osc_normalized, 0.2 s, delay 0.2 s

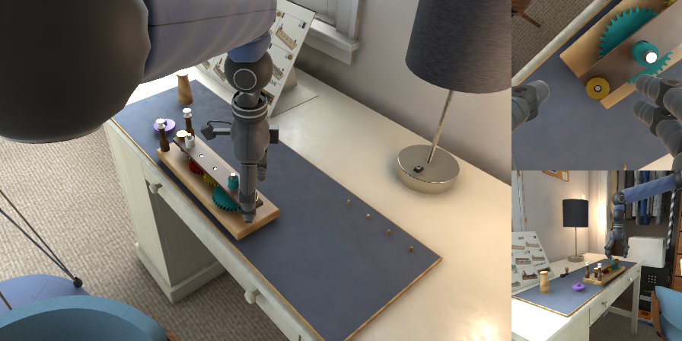R 667 -394 110, 0 0 -100, 52 85 0, 88, tips 0 -61 177, 15 48 177, -15 50 178. Base. Camera 402 -949 701, 33 67 -66, 89 -45 -1

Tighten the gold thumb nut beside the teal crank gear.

[-0.002, 0.002, -0.017, 0.000, 0.000, 0.000, 0.28, 0.000, 0.041, -0.028, 0.000, -0.043, -0.018, 0.000, -0.051, -0.033, 0.000, 0.000, 0.000]
